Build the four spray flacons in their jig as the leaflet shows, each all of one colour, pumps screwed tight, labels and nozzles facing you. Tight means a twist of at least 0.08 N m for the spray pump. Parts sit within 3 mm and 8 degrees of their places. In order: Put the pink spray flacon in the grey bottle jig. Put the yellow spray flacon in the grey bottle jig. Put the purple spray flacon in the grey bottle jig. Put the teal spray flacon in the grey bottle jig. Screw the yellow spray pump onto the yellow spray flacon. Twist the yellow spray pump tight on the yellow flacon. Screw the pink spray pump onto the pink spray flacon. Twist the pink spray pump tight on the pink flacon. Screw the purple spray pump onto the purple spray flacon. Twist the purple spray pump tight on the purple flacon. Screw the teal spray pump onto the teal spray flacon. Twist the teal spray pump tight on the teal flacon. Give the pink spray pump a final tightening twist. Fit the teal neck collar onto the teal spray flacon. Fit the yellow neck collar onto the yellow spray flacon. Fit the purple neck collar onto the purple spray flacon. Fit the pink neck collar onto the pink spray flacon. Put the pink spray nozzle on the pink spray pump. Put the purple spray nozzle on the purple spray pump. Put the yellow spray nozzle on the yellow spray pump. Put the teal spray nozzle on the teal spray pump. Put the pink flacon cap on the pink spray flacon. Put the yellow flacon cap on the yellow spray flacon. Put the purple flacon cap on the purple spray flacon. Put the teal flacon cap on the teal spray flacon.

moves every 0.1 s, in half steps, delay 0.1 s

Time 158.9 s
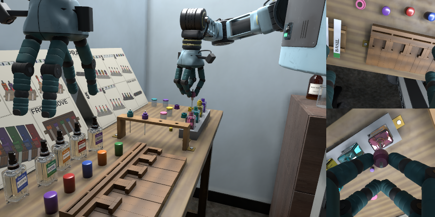C516 R523540445501600501424501435013t518486631i519515631m481505630r481495630e562490511 L464522340501600500513500599112t519566631i519434631m481434631r481566631e526476296

R504536501
R506536503
R506530503
R504522501
R503514500
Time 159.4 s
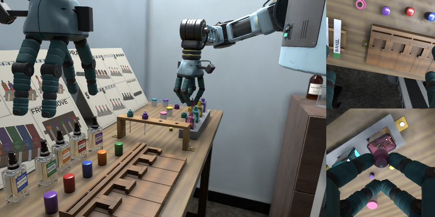C516 R523547445501600501424501435013t518486631i519515631m481505630r481495630e563493511 L464522340501600500513500599112t519566631i519434631m481434631r481566631e526476296

R503506500
hold
hold
R501502499
R500506497
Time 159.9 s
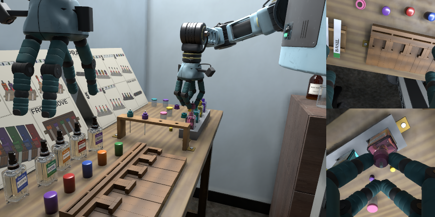C516 R524549445501600501424501435013t518486631i519515631m481505630r481495630e564493511 L464522340501600500513500599112t519566631i519434631m481434631r481566631e526476296

R500510497
R500512497
R501512499
R501512499
R501512499
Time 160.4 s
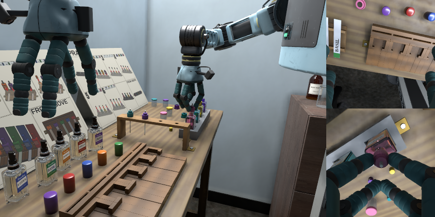C516 R523551445501600501424501435013t518486631i519515631m481505630r481495630e563494510 L464522340501600500513500599112t519566631i519434631m481434631r481566631e526476296

R501512499
R503508500
hold
R501504501
hold
hold
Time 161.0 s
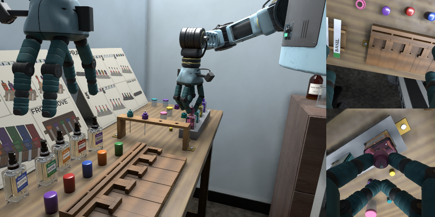C516 R523552445501600500424501435013t518486631i519515631m481505630r481495630e563495510 L464521340501600500513500599112t519566631i519434631m481434631r481566631e526476296

hold
R504504501500516500500
R506504503500536500500
R510502504500562500500t500510496i500481491
R514502505500582500500
R516502504500596500500
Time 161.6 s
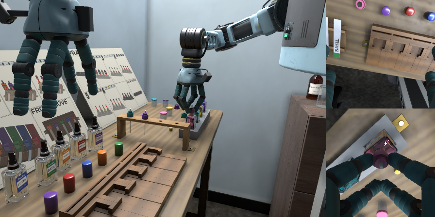C516 R524552445501600500412501453013t518486631i519515631m481505630r481495630e564495510 L464522340501600500513500599112t519566631i519434631m481434631r481566631e526476296

R517502502500602500500
R518502501501604501500
R518502498501604501500
R518504495500604500500
R515504492500604500500
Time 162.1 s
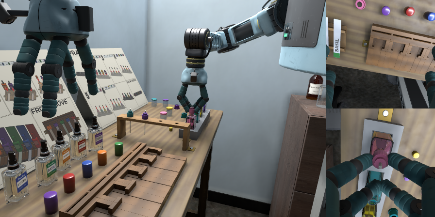C516 R527553446500600500402500522013t518485631i519514630m481505630r481495630e567497511 L464521340501600500513500599112t519566631i519434631m481434631r481566631e526476296

R514504491500604500500
R514502488500604500500
R512502487500604500500
R511502485501604499500e493514490
R508502486501604499500
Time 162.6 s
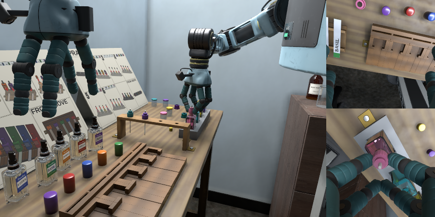C516 R530553444500600499442501582013t518485631i519514630m481505630r481495630e568500511 L464521340501600500513500599112t519566631i519434631m481434631r481566631e526476296

R506502484500604500500
R505502486500604500500
R502502486500604500500t501511496i500483493
R501502484500604500500
R498502485500606500500
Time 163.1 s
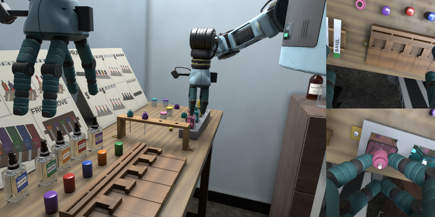C516 R530553441500600499512501599013t518485631i519514630m481505630r481495630e566503508 L464521340501600500513500599112t519566631i519434631m481434631r481566631e526476296

R495502487500606500500
R492502488500604500500
R491502489500604500500
R490502490500604500500
R488502492500604500500
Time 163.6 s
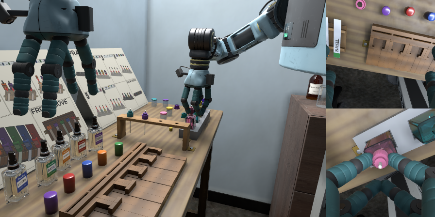C516 R529553438499600500575500566013t519485631i519515630m481505630r481495630e565507505 L464521340501600500513500599112t519566631i519434631m481434631r481566631e526476296

R487502493500604500500
R487502496500604500500
R487502499500604500500
R486502501499604501500e494504495
R486502503499604501500
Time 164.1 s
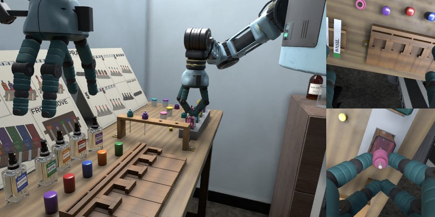C516 R526553437500600500600500498013t519485631i519515630m481505630r481495630e565512502 L464522340501600500513500599112t519566631i519434631m481434631r481566631e526476296

R486500506499604501500
R488502508500604500500e501506496
R490502510500604500500e499496501
R492500512500604500500
R493500513500604500500e503496506
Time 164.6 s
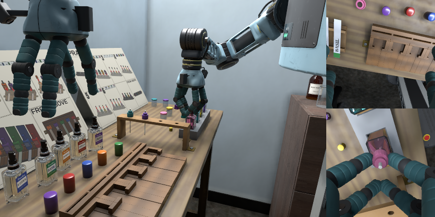C516 R523553438500600501573501432013t519485631i519514630m481505630r481495630e564512501 L464522340501600500513500599112t519566631i519434631m481434631r481566631e526476296

R495500514500604500500
R496500516500604500500
R499500516500602500500
R502502513500588500500
R502500510500568500500
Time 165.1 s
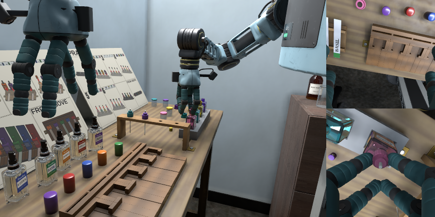C516 R522553441500600501509501400013t519485631i519515630m481505630r481495630e566513502 L464522340501600500513500599112t519566631i519434631m481434631r481566631e526476296

R502500507500542500500
hold
hold
hold
hold
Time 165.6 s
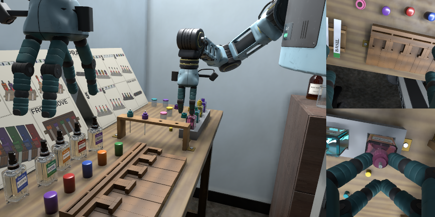C516 R522553442501600501484501401014t519485631i519515631m481506630r481494630e567514502 L464522340501600500513500599112t519566631i519434631m481434631r481566631e526476296

Rt500509497i501487495m500489494r500511494
Rt500503499i500495498m500496498r500504498
Rt500499500i500501500m500501500r500499500
Rt500497500i500503500m500503500r500497500
Rt500495500i500505500m500505500r500495500
Rt500491500i500509500m500513500r500487500
Rt500493500i500506500m500513500r500487500
Rt500498500i500502500
Rm500505500r500495500
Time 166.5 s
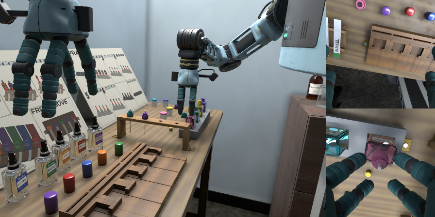C516 R522553442501600501484501401031t519476631i519523631m481518630r481482630e567514502 L464522340501600500513500599112t519566631i519434631m481434631r481566631e526476296

Rt500502500
hold
hold
R501500496500478500500
R502500491499452501500
R504500487499418501500
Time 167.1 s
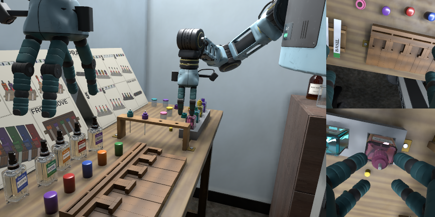C516 R522553442501600501490501400028t519478631i519522631m481521630r481479630e567514502 L464522340501600500513500599112t519566631i519434631m481434631r481566631e526476296

R505500486500390500500
R509500484500372500500
R512500484500364500500
R515500484500362500500
R518498487500362500500
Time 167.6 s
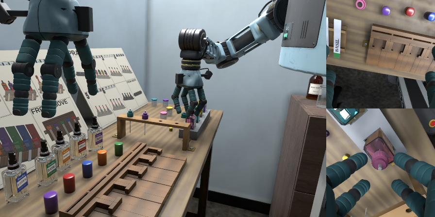C516 R523554439500600501565500424028t519478631i519522631m481521630r481479630e564511502 L464522340501600500513500599112t519566631i519434631m481434631r481566631e526476296

R521498489500362500500
R522498493500362500500
R523500499500362500500
R523500502500362500500
R521500506499362499500
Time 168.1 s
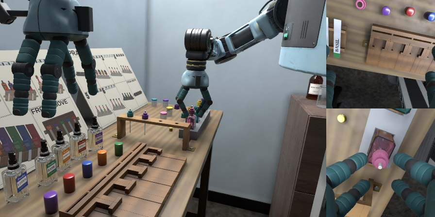C516 R527554437499600500599501512028t519478631i519522631m481521630r481479630e562507504 L464522340501600500513500599112t519566631i519434631m481434631r481566631e526476296

R520500511499362499500
R518500516499362499500
R515500519500362500500
R512498522500362500500
R509498522500362500500
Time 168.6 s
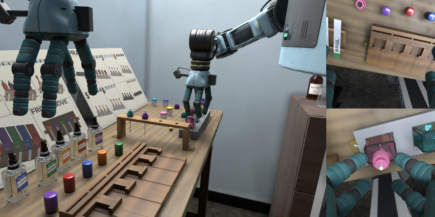C516 R530554440500600500545500589028t519478631i519522631m481521630r481479630e564502508 L464522340501600500513500599112t519566631i519434631m481434631r481566631e526476296

R504498522500362500500
R499498521500362500500
R495498520500362500500
R492498517500360500500
R488500516500360500500
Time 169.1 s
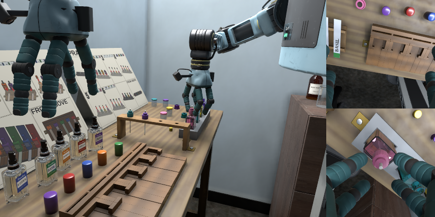C516 R530553444500600500450500587028t519478631i519522631m481521630r481479630e566497511 L464522340501600500513500599112t519566631i519434631m481434631r481566631e526476296

R482498513500360500500
R482500511500362500500
R480500506500362500500
R480500501500362500500
R480500498500366500500
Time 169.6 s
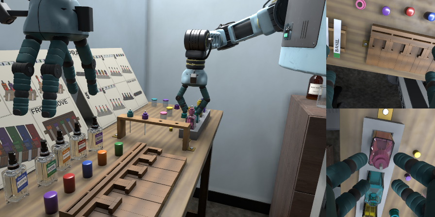C516 R526554446500600500400500506028t519478631i519522631m481521630r481479630e566494512 L464522340501600500513500599112t519566631i519434631m481434631r481566631e526476296

R484500496500384500500
R488500495500408500500
R496500496500442500500
hold
hold
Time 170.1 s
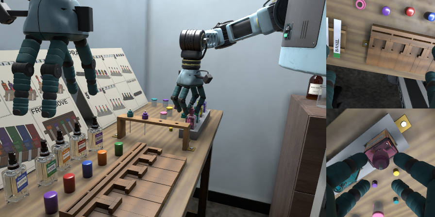C516 R524554446501600500419501441028t519478631i519522631m481521630r481479630e563493511 L464522340501600500513500599112t519566631i519434631m481434631r481566631e526476296

R500498500
hold
hold
Rt500504500i500496500m500497500r500503500
hold
Rt500504500i500496500m500497500r500503500
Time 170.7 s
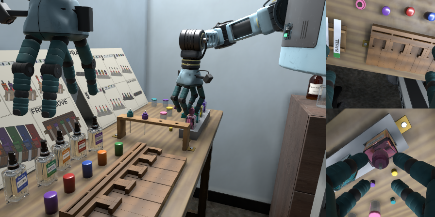C516 R523554446501600500421501439025t519480631i519521631m481520630r481480630e563493511 L464522340501600500513500599112t519566631i519434631m481434631r481566631e526476296

Rt500504500i500496500m500497500r500503500
Rt500504501i500496501m500497501r500503501
Rt500504501i500496501m500497501r500503501
Rt500499500i500501500m500496501r500504501
Rt500499499i500501499m500495500r500505500
Rm500494500r500505500
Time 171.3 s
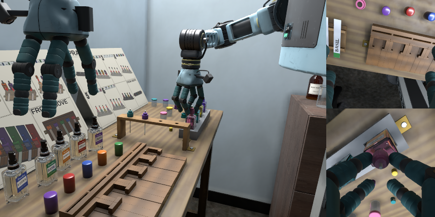C516 R523554446501600500420501439017t519483632i519517632m481515631r481485631e563493511 L464521340501600500513500599112t519566631i519434631m481434631r481566631e526476296

Rm500494500r500506500
Rm500495500r500505500
Rm500494500r500505500
Rm500499499r500502499
Rt500506498i500492497m500492496r500508496
Rt500511496i500484494m500486492r500514492
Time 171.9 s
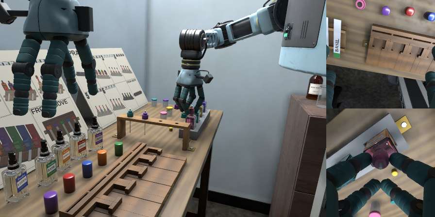C516 R523554446501600500420501439018t519483631i519518631m481507631r481492631e563493511 L464522340501600500513500599112t519566631i519434631m481434631r481566631e526476296

Rt500513495i500481492m500482490r500518490
R503500500500502500500r500517491
R504500501500516500500e499494501
R506498503500534500500
R510498504500560500500
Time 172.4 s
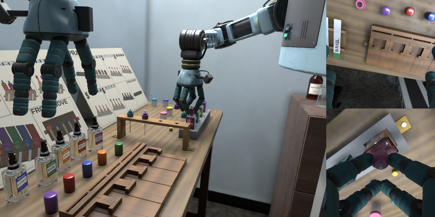C516 R523554446501600500419501441013t519486630i519515630m481505630r481495630e563493511 L464522340501600500513500599112t519566631i519434631m481434631r481566631e526476296

R514498505500580500500
R517500505500594500500
R519500504500600500500
R518500501500600500500
R518500498500602500500
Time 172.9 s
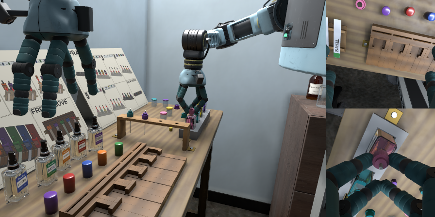C516 R526554446501600500400501491013t519486630i519515630m481505630r481495630e565493512 L464521340501600500513500599112t519566631i519434631m481434631r481566631e526476296

R515498495500602500500
R517500494500602500500
R515500492500602500500
R515500489500602500500
R512498490500602500500
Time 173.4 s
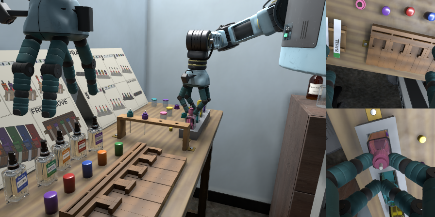C516 R529554446501600500419501559013t519486630i519515630m481505630r481495630e567495512 L464522340501600500513500599112t519566631i519434631m481434631r481566631e526476296

R511500488500602500500
R508500486500602500500
R506500484500602500500
R504500481500602500500
R501498482501602501500
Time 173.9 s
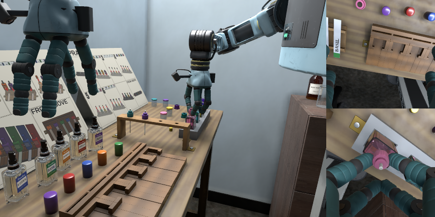C516 R531554443500600499479501598013t519486630i519515630m481505630r481495630e566498511 L464522340501600500513500599112t519566631i519434631m481434631r481566631e526476296

R499500483500602500500e487514485
R497500483500602500500
R495498485500602500500
R494498486500602500500
R492498488500602500500
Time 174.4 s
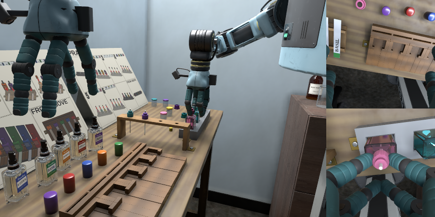C516 R530554439500600499550501587013t519486630i519515630m481505630r481495630e564502508 L464522340501600500513500599112t519566631i519434631m481434631r481566631e526476296

R490498490501602501500
R488500492501600501500
R487500493501602501500
R486500498500602500500
R486500498500602500500
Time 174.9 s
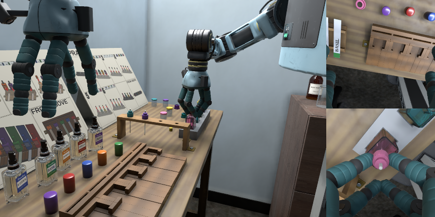C516 R527554437500600500595500532013t519486630i519515630m481505630r481495630e563506505 L464522340501600500513500599112t519566631i519434631m481434631r481566631e526476296

R486500501500602500500
R486498503500602500500
R487498505500602500500
R488498508501602501500
R489500509501600501500
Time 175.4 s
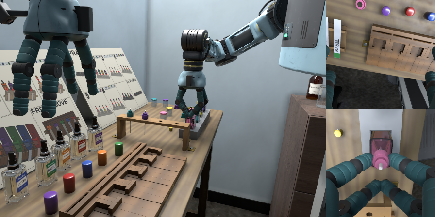C516 R524554438500600500592500461013t519486630i519515630m481505630r481495630e563509503 L464522340501600500513500599112t519566631i519434631m481434631r481566631e526476296

R490500510501600501500
R492500512500602500500
R493500513500602500500
R496500516500602500500
R496500516500598500500
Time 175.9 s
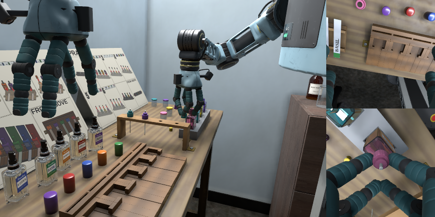C516 R522554440500600501543500410013t519486630i519515630m481505630r481495630e565513501 L464522340501600500513500599112t519566631i519434631m481434631r481566631e526476296

R501500514500586500500
R503500511501568501500
R502498507501542501500
R503498503
hold
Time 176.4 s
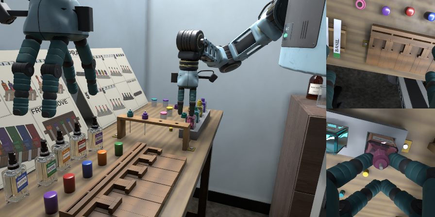C516 R521554442500600501488501401013t519486630i519515630m481505630r481495630e567515501 L464522340501600500513500599112t519566631i519434631m481434631r481566631e526476296

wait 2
Rt500508497i500486495m500487494r500512494
Rt500503499i500495498m500496498r500504498
Rt500499500i500501500m500501500r500499500
Rt500497500i500503500m500503500r500497500
Rt500495500i500505500m500505500r500495500
Rt500492500i500508500m500513500r500487500
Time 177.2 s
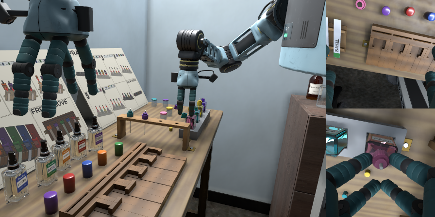C516 R521554442500600501485501401018t519483630i519517630m481508630r481492630e567515501 L464522340501600500513500599112t519566631i519434631m481434631r481566631e526476296

Rt500493501i500505501m500513501r500487501
Rt500497501i500501501
Rt500501501
Rt500502500i500499500
Rt500501500
Rm500501500r500499500
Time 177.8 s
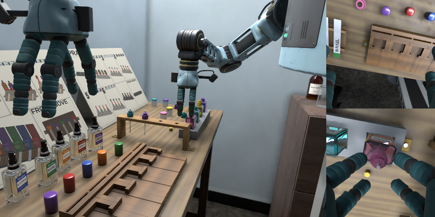C516 R521554442500600501485501401027t519478631i519522631m481521631r481479631e567515501 L464522340501600500513500599112t519566631i519434631m481434631r481566631e526476296

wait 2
R503500497500478500500
R503500494500454500500
R505500488500418500500
R508500486500390500500
R511498483500372500500
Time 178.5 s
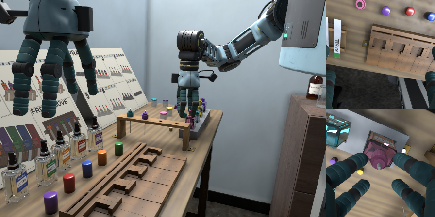C516 R522554441500600501514501401027t519478631i519522631m481522631r481478631e566514501 L464522340501600500513500599112t519566631i519434631m481434631r481566631e526476296

R513498482500366500500
R516498485499364499500
R519500488499362499500
R521500492500362500500
R522500496500362500500
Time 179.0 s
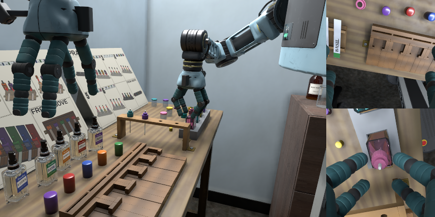C516 R524554438500600501589500455027t519478631i519522631m481522631r481478631e563510502 L464522340501600500513500599112t519566631i519434631m481434631r481566631e526476296

R523498502500362500500
R523498505499362499500
R522498509499362499500
R522498512500362500500
R519498515500362500500
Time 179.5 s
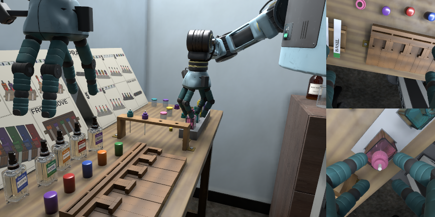C516 R529554438500600500587500549027t519478631i519522631m481522631r481478631e563505505 L464522340501600500513500599112t519566631i519434631m481434631r481566631e526476296

R516500518500362500500
R512500519500362500500
R508500521500362500500
R504500522499362499500
R499500521500362500500
